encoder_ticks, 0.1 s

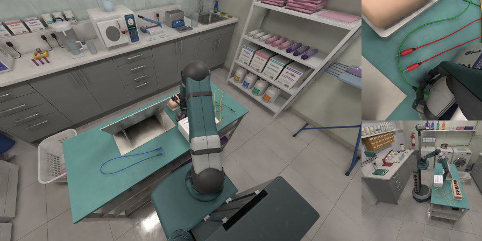R joints 24 49 100 39 60, 494 -149 25, -17 64 -75, 0 -76 -65, 0, tips 18 35 106, 20 56 107, 7 45 62. Torso joints 668. Base. Head -31 53. Camera 4 135 812, 52 -31 -80, -51 -86 0
2316,2611,3187,2488,2735,0,18,35,106,20,56,107,7,45,62,668,0,0,2048,1698,2651

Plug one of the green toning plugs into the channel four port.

2319,2607,3189,2489,2733,0,18,46,100,21,47,102,7,45,62,668,0,0,2048,1698,2652
